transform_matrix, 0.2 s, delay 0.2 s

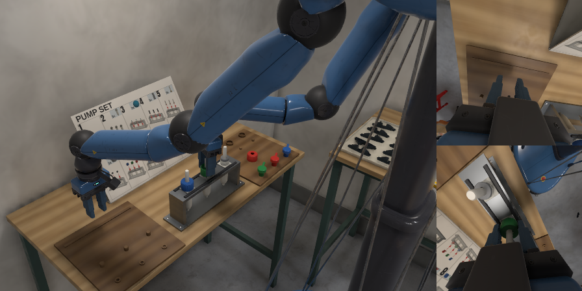R 430 81 936, 0 0 -100, -94 35 0, 38. L 573 394 888, 0 0 -100, 0 -100 0, 30. Base. Camera -261 859 1710, 53 -64 -55, -76 -65 2
right matrix: -0.346 -0.938 0.000 0.430 -0.938 0.346 0.000 0.081 0.000 0.000 -1.000 0.936; gripper: 0.038
left matrix: 1.000 -0.004 0.002 0.573 -0.004 -1.000 -0.002 0.394 0.002 0.002 -1.000 0.888; gripper: 0.030
base: 0.000 0.000 0.000

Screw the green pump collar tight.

right matrix: -0.344 -0.939 0.000 0.431 -0.939 0.344 -0.001 0.081 0.000 -0.001 -1.000 0.936; gripper: 0.058
left matrix: 1.000 -0.004 0.003 0.573 -0.004 -1.000 -0.002 0.394 0.003 0.002 -1.000 0.887
